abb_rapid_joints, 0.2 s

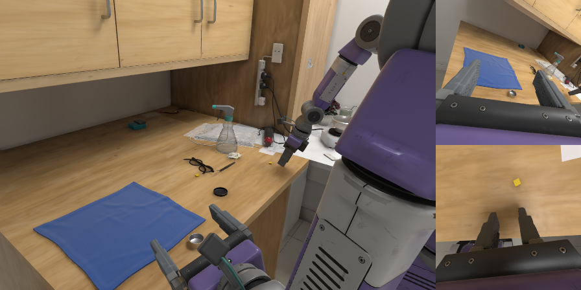R joints 16 47 -8 107 123 -5 27, 495 -297 793, 32 3 -95, 9 -100 0, 36. L joints 66 32 -4 122 88 81 22, 365 412 980, 93 -36 -7, -33 -91 26, 94. Torso joints 229. Camera 134 676 1279, 53 -75 -40, -81 -59 4
T_ROB_R: MoveAbsJ [15.9,46.6,-7.6,106.9,123.0,-4.7,27.3], vmax, fine, tool0;
T_ROB_R: g_MoveTo 35.6;
T_ROB_L: MoveAbsJ [65.8,31.6,-4.1,122.4,88.0,81.3,22.4], vmax, fine, tool0;
T_ROB_L: g_MoveTo 94.0;
Set_torso [229.3];

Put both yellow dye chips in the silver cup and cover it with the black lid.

T_ROB_R: MoveAbsJ [27.8,47.5,6.5,102.9,120.4,-11.7,15.8], vmax, fine, tool0;
